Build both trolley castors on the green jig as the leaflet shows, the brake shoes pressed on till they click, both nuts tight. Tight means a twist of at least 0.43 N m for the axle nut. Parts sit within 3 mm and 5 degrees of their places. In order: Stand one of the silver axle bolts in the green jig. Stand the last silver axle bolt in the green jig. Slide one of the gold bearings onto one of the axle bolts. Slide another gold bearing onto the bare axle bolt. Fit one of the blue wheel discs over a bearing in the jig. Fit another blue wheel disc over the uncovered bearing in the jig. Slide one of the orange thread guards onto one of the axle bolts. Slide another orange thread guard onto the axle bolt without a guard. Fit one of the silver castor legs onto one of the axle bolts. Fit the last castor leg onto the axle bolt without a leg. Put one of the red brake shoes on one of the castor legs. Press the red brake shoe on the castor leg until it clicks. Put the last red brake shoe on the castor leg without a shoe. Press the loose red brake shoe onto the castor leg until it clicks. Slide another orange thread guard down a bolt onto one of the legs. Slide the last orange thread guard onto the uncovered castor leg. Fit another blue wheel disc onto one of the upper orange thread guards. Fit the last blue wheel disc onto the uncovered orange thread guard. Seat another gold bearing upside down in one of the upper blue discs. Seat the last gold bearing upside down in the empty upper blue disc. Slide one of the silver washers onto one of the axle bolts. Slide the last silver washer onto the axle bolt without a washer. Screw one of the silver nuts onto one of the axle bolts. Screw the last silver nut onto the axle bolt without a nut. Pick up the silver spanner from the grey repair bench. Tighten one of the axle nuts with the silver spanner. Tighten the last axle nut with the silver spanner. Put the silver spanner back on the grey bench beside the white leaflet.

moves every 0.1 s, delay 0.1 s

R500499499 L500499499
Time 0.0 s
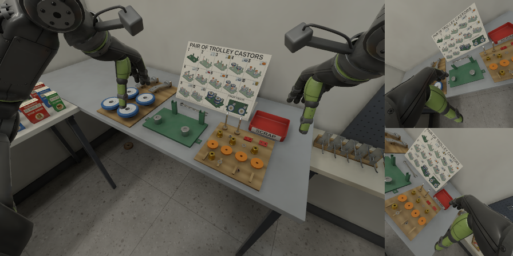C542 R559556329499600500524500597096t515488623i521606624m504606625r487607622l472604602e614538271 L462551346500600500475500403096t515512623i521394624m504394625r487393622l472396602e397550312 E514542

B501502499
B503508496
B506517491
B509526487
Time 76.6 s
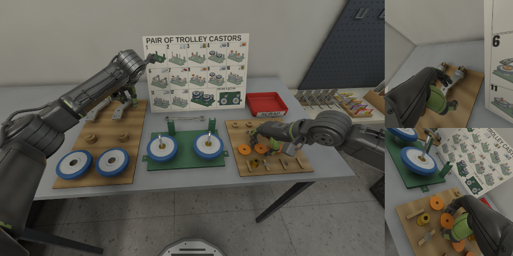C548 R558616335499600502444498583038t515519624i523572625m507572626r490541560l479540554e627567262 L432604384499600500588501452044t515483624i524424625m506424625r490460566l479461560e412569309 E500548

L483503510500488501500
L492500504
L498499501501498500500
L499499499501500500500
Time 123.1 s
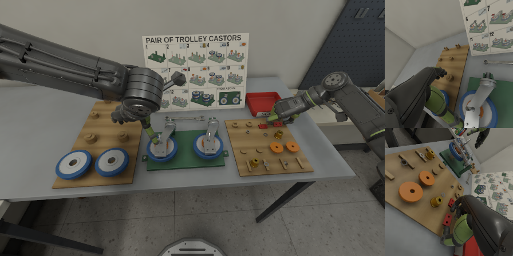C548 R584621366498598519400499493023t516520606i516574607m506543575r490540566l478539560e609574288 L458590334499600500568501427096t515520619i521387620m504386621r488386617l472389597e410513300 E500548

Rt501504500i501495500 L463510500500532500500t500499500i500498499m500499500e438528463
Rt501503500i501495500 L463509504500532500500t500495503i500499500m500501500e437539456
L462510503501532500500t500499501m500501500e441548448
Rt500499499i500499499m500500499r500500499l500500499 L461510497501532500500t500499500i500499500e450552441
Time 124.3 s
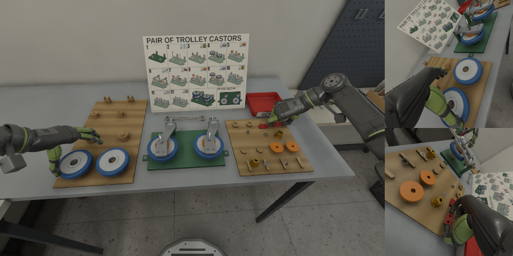C548 R584621366498598519400499493015t517525607i517567608m506543568r491540560l480539555e609575289 L412604319500600501440501420096t515519619i521387620m504386621r488386617l472389597e365557233 E500548

Rm500500497r499501498l500501498 L486503495500513500500
L494501497500506501500
L499500498500502501500
Rm500501498r500501499l500501499
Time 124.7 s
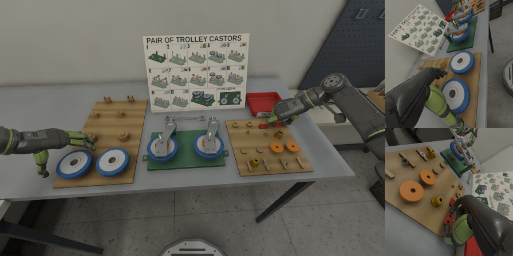C548 R584621366498598519400499493015t517525607i517567608m506544565r490541558l479540553e609575289 L407605317500600501428501431096t515519619i521387620m504386621r488386617l472389597e365558231 E500548

hold
hold
Rm500501499r500501499l500501499
R501500500 L501499500
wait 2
R501496499
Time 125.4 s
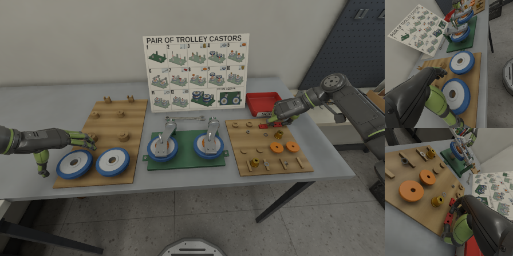C548 R584621366498598519400499493016t517525607i517567608m506545562r490542556l478542551e609575289 L407605318500600502428501431096t515519619i521387620m504386621r488386617l472389597e365558231 E500548

R500491499
R496486496498500500500
R488484492495500499500
R475486485490500499500
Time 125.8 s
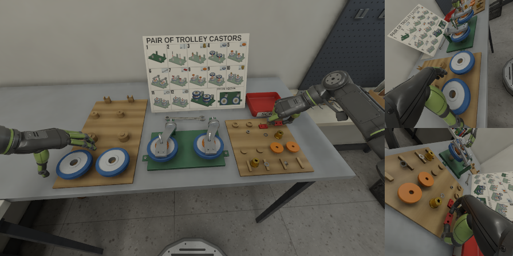C548 R583618365498598518400499493016t517525607i517567608m506545562r490542556l478542551e610574289 L407605318500600501428501431096t515519619i521387620m504386621r488386617l472389597e365558231 E500548

R462490477485500499500
R455492474482500499500e492499509
R454493474481500499500e489500511
R457499475482500499500e487503511
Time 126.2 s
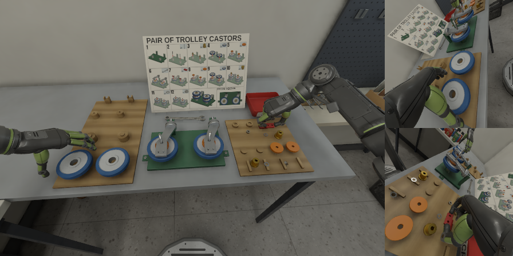C548 R569614356500600498400500493016t517525607i517567608m506545562r490542556l478542551e608573291 L407605318500600501428501431096t515519619i521387620m504386621r488386617l472389597e365558231 E500548

R463506477484500499500
R476514484489500499500
R489519492495500500500
R497517497
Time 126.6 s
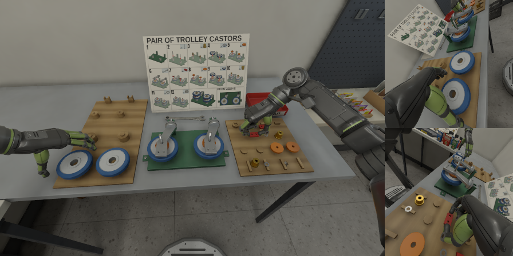C548 R553617347502597475400500493016t517525607i517567608m506545562r490542556l478542551e603576295 L407606318500600502428501431096t515519619i521387620m504386621r488386617l472389597e365558231 E500548

R500512498i501496499r500501500
R501506499t500501500i500499500
Rt500499500i500501500r500499500 L501499499
Rt500496501i500503500r500499500
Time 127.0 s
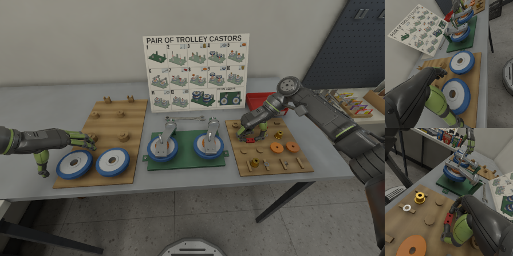C548 R552622346502597474400500493017t517525607i518568608m506545562r490543556l478542551e602578295 L407605317500600502428501431096t515519619i521387620m504386621r488386617l472389597e365558231 E500548

Rt499494500i499505500
Rt499495499i499506499m500499505r500500503l500498504
Rt499498499i499504499m500498507r500499504l500499503
Ri500501500m500498507r500499507l501498506
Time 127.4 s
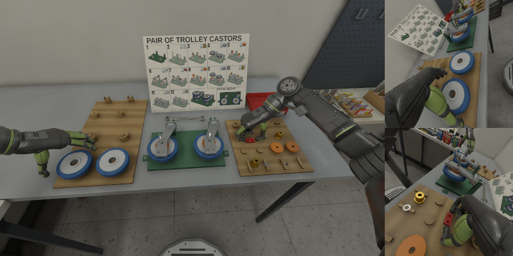C548 R552622346502597474400500493025t516519607i517573608m506545564r490542557l478541552e602578295 L407606318500600502428501431096t515519619i521387620m504386621r488386617l472389597e365558231 E500548

R501498499t500501500m500500506
R501496498506500500500m500500505r500500504l501499504
R501494497512500501500l500500502
R501494496516500501500r500500502
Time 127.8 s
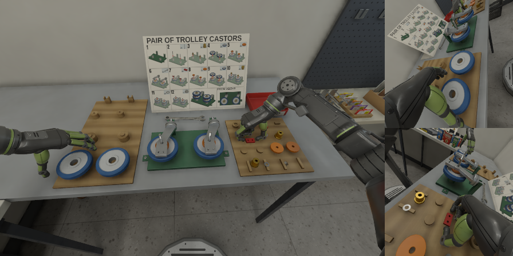C548 R552622346502597477400500493024t516519607i517574608m506543573r490541564l479539558e603578294 L407606317500600501428501431096t515519619i521387620m504386621r488386617l472389597e365558231 E500548

R501493496518500502500l500500501
R501492496520500502500
R501492497520500502500
R501493497519500502500
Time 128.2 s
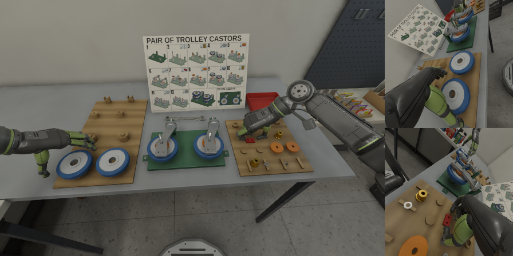C548 R552619346500600504400500493024t516520607i517574608m506543574r490541566l479539560e612578285 L407606318500600502428501431096t515519619i521387620m504386621r488386617l472389597e365558231 E500548

R501494496519500502500
R500494496517500501500
R500495497513500501500
R501497499507500501500
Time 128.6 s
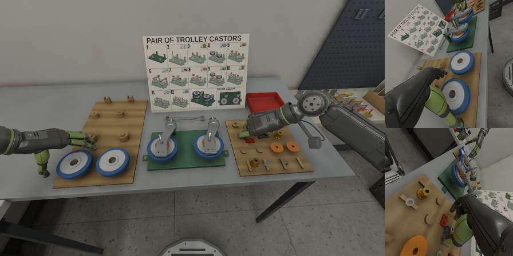C548 R552616346498595531400500493024t516520607i517574608m506543574r490541566l479539560e619578275 L407606318500600502428501431096t515519619i521387620m504386621r488386617l472389597e365558231 E500548

hold
hold
R500500499
R500500499
hold
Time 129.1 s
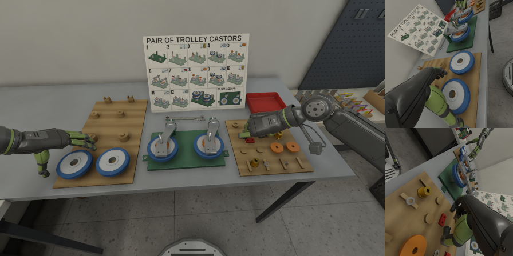C548 R552616346497593537400500493024t516520607i517574608m506543574r490541566l479539560e620577273 L407606318500600502428501431096t515519619i521387620m504386621r488386617l472389597e365558231 E500548

hold
R499500503
R498500506500499500500
R499500505
hold
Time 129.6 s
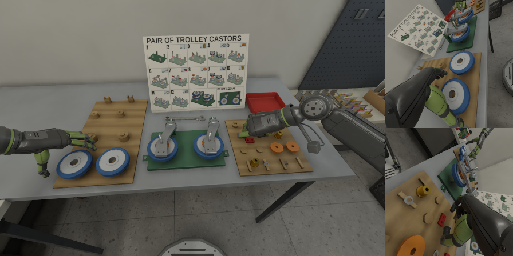C548 R552616347497593537400500492024t516520607i517574608m506543574r490541566l479539560e619578274 L407606318500600502428501431096t515519619i521387620m504386621r488386617l472389597e365558231 E500548

hold
hold
R500506499e501499499
R500512500
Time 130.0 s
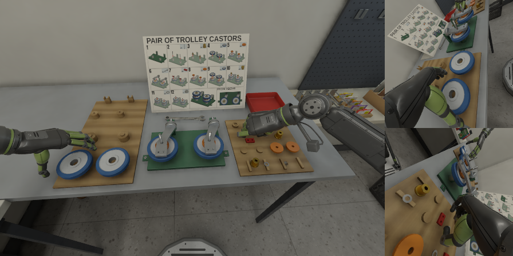C548 R552616348497593537400500492024t516520607i517574608m506543574r490541566l479539560e619578274 L407606318500600502428501431096t515519619i521387620m504386621r488386617l472389597e365558231 E500548

R501513500
R501512499
R501507499
hold
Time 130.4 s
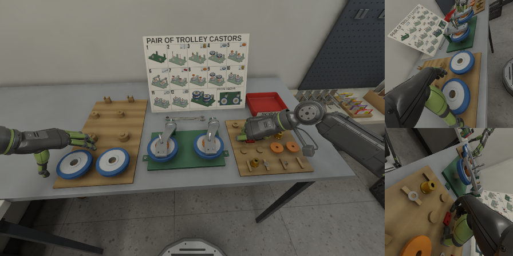C548 R552622348497593537400500492024t516520607i517574608m506543574r490541566l479539560e618579274 L407606318500600502428501431096t515519619i521387620m504386621r488386617l472389597e365558231 E500548

hold
Rt500504500i500495500
Rt501504500
Ri501495500
Rt501503500i501495500
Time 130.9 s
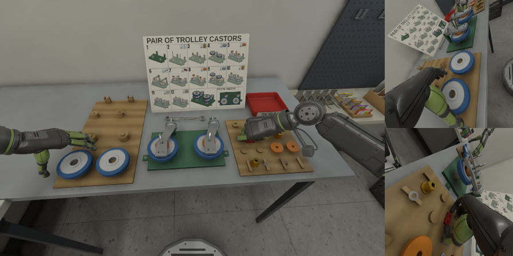C548 R552622348497593537400500492019t516522607i517570607m506543574r490541566l479539560e619579274 L407606318500600502428501431096t515519619i521387620m504386621r488386617l472389597e365558231 E500548

hold
Rt500499499i500499500
Rt500501499i500498499m500500499r500500499l500500499
Rt500503499i501497499m500500497r500500497l501500497
hold
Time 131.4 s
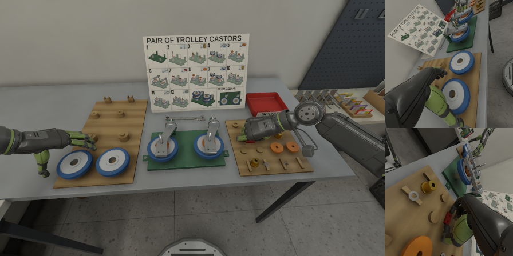C548 R552622348497593537400500492017t517524606i517568607m506543573r491541565l479539559e619579274 L407606318500600502428501431096t515519619i521387620m504386621r488386617l472389597e365558231 E500548

Rt500504499i501495499m500500497r499500497l501500497
R500500499t500504499m500500497r499500497l500500497
Rm500500497r500500497
Rm500500497r500500497l500500498
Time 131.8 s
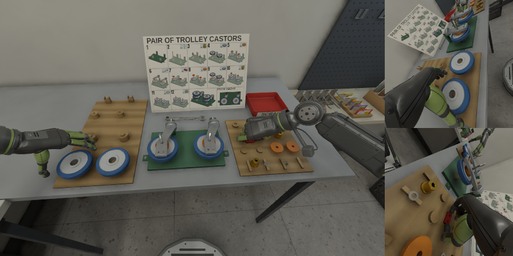C548 R552622348497593537400500492016t517525607i518567607m506543569r490540561l479539555e618579274 L407606318500600502428501431096t515519619i521387620m504386621r488386617l472389597e365558231 E500548

R500498499m500500497r500501497l500501498
R500490499
R499478500m500500497r500501498l500501498
R495460498t500502499i500497499m500501498r500501499l500501499
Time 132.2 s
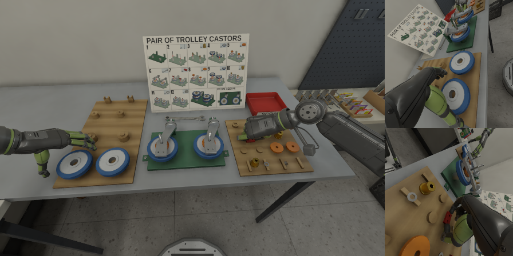C548 R552619347497593537400500492015t517525607i518567608m506543566r490541558l479540553e619579274 L407606318500600502428501431096t515519619i521387620m504386621r488386617l472389597e365558231 E500548

R489446496t500501499m500501501r500501501l500501501
R477443492r500500502
R464449488m500500503l501500502
R453462484
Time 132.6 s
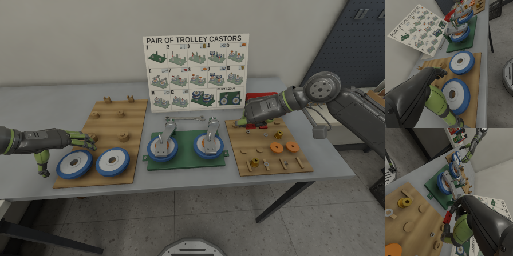C548 R544598345497593537400500492016t517525607i517567608m506544566r490542559l478541553e618574279 L407605318500600502428501431096t515519619i521387620m504386621r488386617l472389597e365558231 E500548

R445473481e478493531
R440485480
R439492480
R438497479500501501500
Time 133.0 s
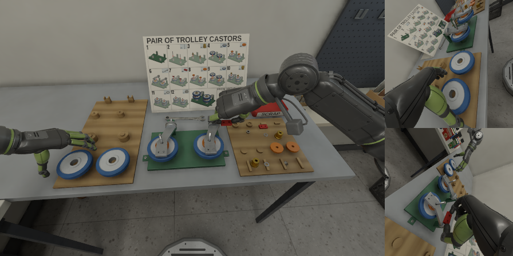C548 R520588338497593537400500492016t517525607i517567608m506544567r490542559l479541554e608571292 L407606318500600502428501431096t515519619i521387620m504386621r488386617l472389597e365558231 E500548

R438499478
R438499478
R440500479
R444508480
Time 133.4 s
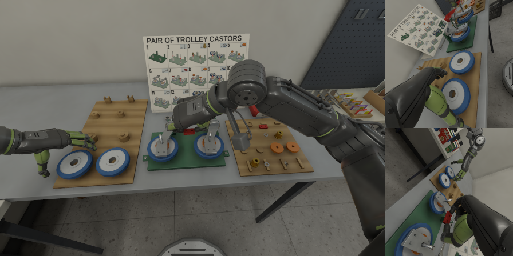C548 R493588329497593536400500493016t517525607i517567608m506544567r490542559l479541554e589572306 L407606318500600501428501431096t515519619i521387620m504386621r488386617l472389597e365558231 E500548

R452517483
R470522489t500502499i500496499
R488522494t500503499m500500499l500500499
R499514498m500500498r500501499
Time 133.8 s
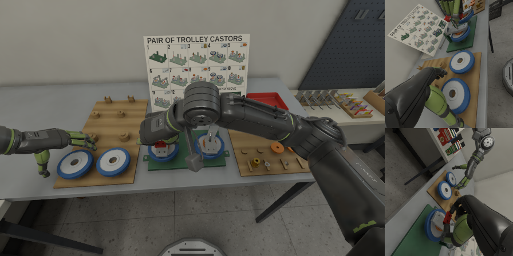C548 R475595323497593536400500493016t517525607i517567608m506544567r490542559l479541554e572575312 L408606318500600501428501431096t515519619i521387620m504386621r488386617l472389597e366558231 E500548

R502506499t500501499i500497499m500500499
R501502499m500500501r500500501l500500501
R500502499
hold
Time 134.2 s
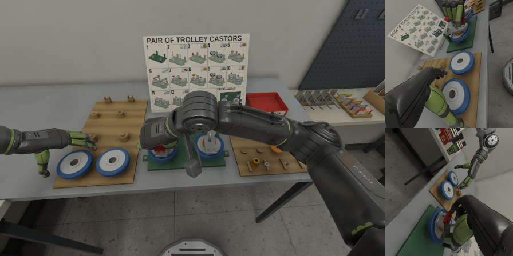C548 R475598323497593536400499493016t517525607i517567608m506544567r490542559l478541554e571577311 L408606318500600502428501431096t515519619i521387620m504386621r488386617l472389597e365558231 E500548

hold
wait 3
R502499499
hold
hold
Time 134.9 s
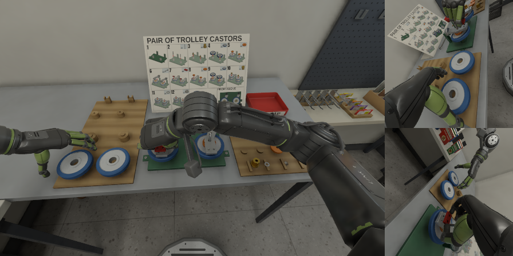C548 R475599323497593536400499493016t517525607i517567608m506544567r490542560l478541554e571578311 L408606318500600502428501431096t515519619i521387620m504386621r488386617l472389597e365558231 E500548

hold
R501500499499500500500
R502501499497499499500
R502502498496499499500
R502501499496499500500
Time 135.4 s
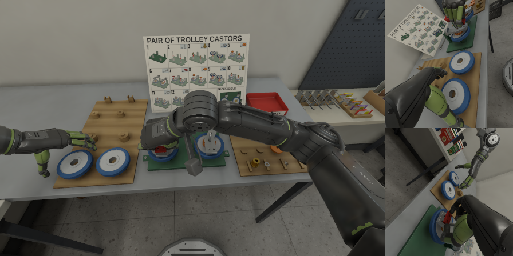C548 R475599323497594534400500492016t517525607i517567608m506544567r490542560l478541554e571578311 L408606318500600502428501431096t515519619i521387620m504386621r488386617l472389597e365558231 E500548

R501502499
hold
R501501498
R501501498
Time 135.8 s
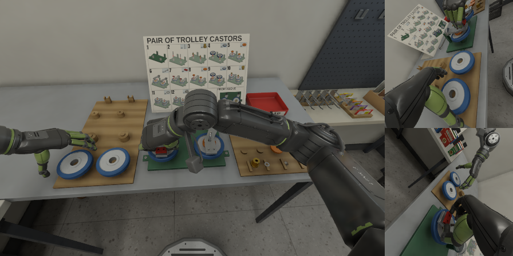C548 R475600322497595531400499491016t517525607i517567608m506544567r490542560l478541554e572578311 L408606318500600502428501431096t515519619i521387620m504386621r488386617l472389597e365558231 E500548

R501501499
R501500501
R501500500
R501500497
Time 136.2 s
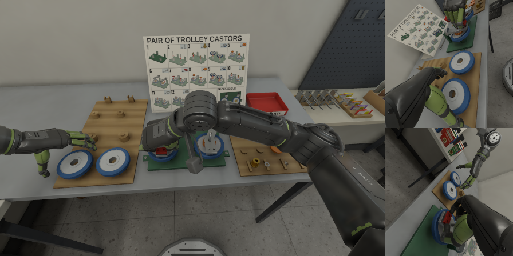C548 R475601323497595531400499491016t517525607i517567608m506544567r490542560l478541554e572579310 L408606318500600502428501431096t515519619i521387620m504386621r488386617l472389597e365558231 E500548

R501501498
R501501500
hold
R501500499
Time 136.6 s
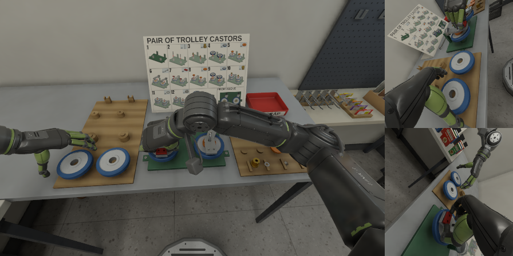C548 R475602322497595531400499491016t517525607i517567608m506544567r490542560l478541554e572579310 L408606318500600502428501431096t515519619i521387620m504386621r488386617l472389597e365558231 E500548

hold
hold
hold
Rt500501500i501498500
Rt501500500i500499500
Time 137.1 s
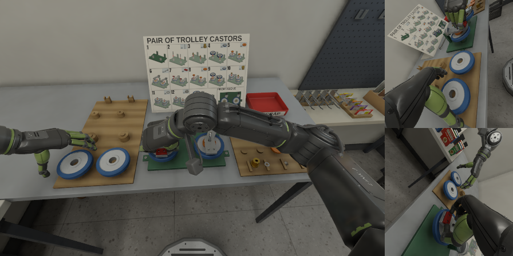C548 R475602322497595531400499491016t517525607i517567608m506544567r490542560l478541554e572579310 L408606318500600502428501431096t515519619i521387620m504386621r488386617l472389597e365558231 E500548

Rt500498500i500502500
Rt499495501i499504499
Rt499495501i499504500
Rt499498500i499504500m500500502r500499502l500499501
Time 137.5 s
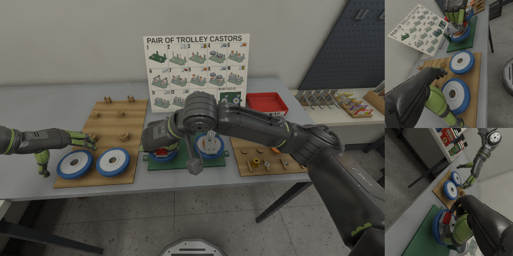C548 R475602322497595531400499491020t517522607i517570608m506544567r490542560l478541554e572579310 L408606318500600502428501431096t515519619i521387620m504386621r488386617l472389597e365558231 E500548

Rt500500499i500502500m500499504r500500502l500499503
Rm500499505r500500502l500499504
R501497499m500500504r500500502l501499503
R501494498l500500502
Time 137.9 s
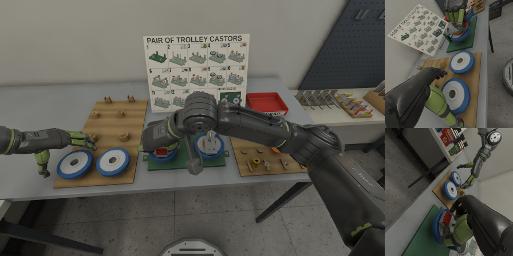C548 R475602322497595531400499491023t517520607i517573608m506543571r490541562l478540557e572579310 L408606318500600502428501431096t515519619i521387620m504386621r488386617l472389597e365558231 E500548

R501493497t500513500i501488500m500500502r500499503l500500502
Rm500500501l500500501
Ri502489500
Rt501504499
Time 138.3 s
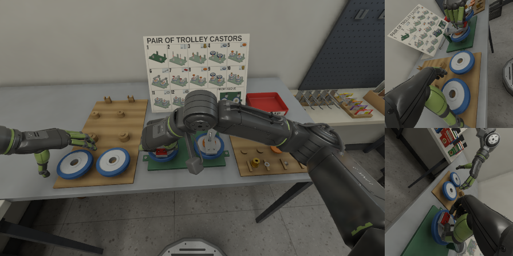C548 R475600322497595531400499491009t517529607i518564608m506543574r490540565l478539560e572578311 L408606318500600502428501431096t515519619i521387620m504386621r488386617l472389597e365558231 E500548

Rt501503500i500497500
Rt500496499i500498499
Rt500497498i500496498m500500498r500500498l501500498
Rt500501500i500499500m500500501r500500501l501500500
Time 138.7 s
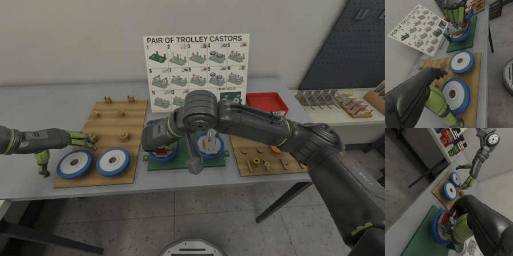C548 R475600322497595531400499491003t518533607i518559608m506543574r490540566l478539560e572578311 L408606318500600502428501431096t515519619i521387620m504386621r488386617l472389597e365558231 E500548

Rt500502500i500499500m499500500r499500500
Rt501504499i501497499m500500497r500501498l500500498
Rt500499500i500501500m500501500r500500501l500500501
R501501499t500501501m500500502l500500501
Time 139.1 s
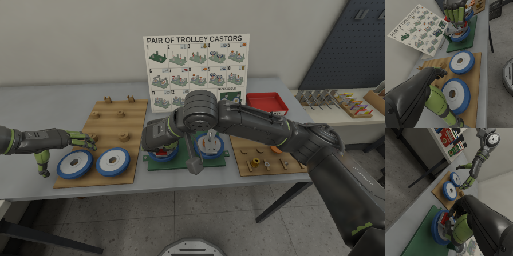C548 R475600322497595531400499491001t518534606i519556607m506543573r490541565l479539559e572578311 L408606318500600502428501431096t515519619i521387620m504386621r488386617l472389597e365558231 E500548

R501503499i499503501m500500502
R501504499m500500501
R501504499
hold
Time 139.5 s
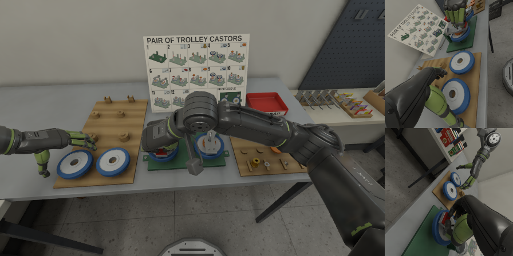C548 R475601322497595531400499491001t518535606i518558607m506543574r490540566l479539560e572579310 L408606318500600502428501431096t515519619i521387620m504386621r488386617l472389597e365558231 E500548

hold
Ri500501501
hold
Ri500501502
Ri499501502
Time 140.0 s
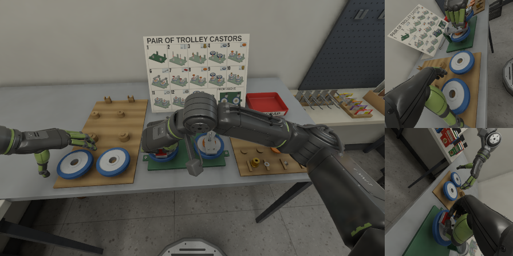C548 R475602322496595531400499491001t518535606i519558607m506544574r490540566l479539560e572579310 L408606318500600502428501431096t515519619i521387620m504386621r488386617l472389597e365558231 E500548

hold
R502499500
R502493500
R501485500i499502502
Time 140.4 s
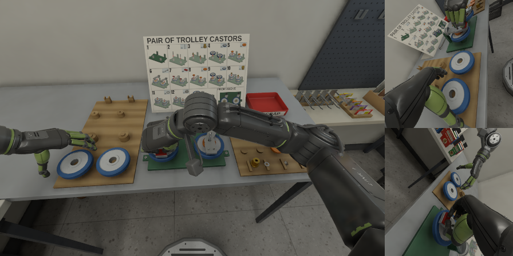C548 R475601322496595531400499491001t518535606i518558608m506544574r490540566l479539560e572579311 L408606318500600502428501431096t515519619i521387620m504386621r488386617l472389597e365558231 E500548

R500477500i500501500
R501473499i500499499
R503470500
R514476505t499488500i499511499
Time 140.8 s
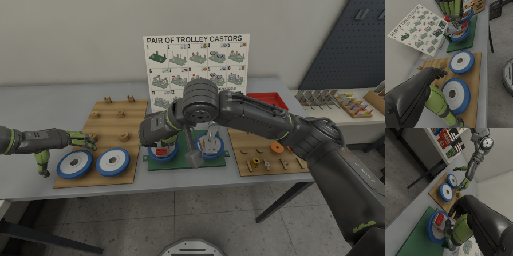C548 R475593322497595531400499491002t518535607i518560609m506544574r490540566l479539560e570574312 L408606318500600501428501431096t515519619i521387620m504386621r488386617l472389597e365558231 E500548

R532489513t499486501i498515499
R548500521501500500500t499488501
R558504525t499494500
R561504526501500500500t500497499
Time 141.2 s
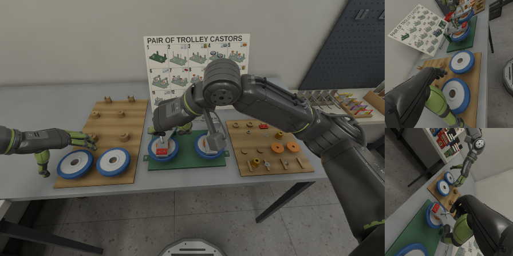C548 R488588328497595532400499491021t517522607i517573608m506544574r490540566l479539560e581572310 L408606318500600502428501431096t515519619i521387620m504386621r488386617l472389597e366558231 E500548

R561504527501500500500t500499499
R560504527501500500500
R561504527501500500500
R561503527501500500500
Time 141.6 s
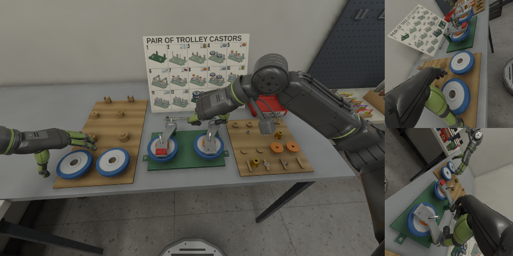C548 R513590340496594533400499491024t516520607i516574607m506544574r490540566l479539560e600573299 L407606318500600502428501431096t515519619i521387620m504386621r488386617l472389597e365558231 E500548

R561503527501500500500
R561504527502500499500e521493481
R561505526
R560509526501500500500
